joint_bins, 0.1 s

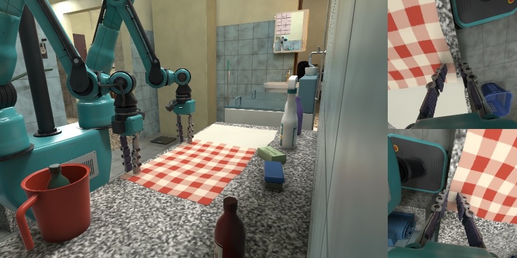R joints -34 24 157 0 90 125, 342 27 20, 1 0 -100, 100 -3 1, 22. L joints 28 23 158 0 90 61, 349 347 21, 1 0 -100, -100 2 -1, 33. Torso joints 68. Camera 835 -479 317, -46 85 -26, 88 47 -3

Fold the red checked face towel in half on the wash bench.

129 129 127 128 128 127 20 127 129 127 128 128 129 21 128
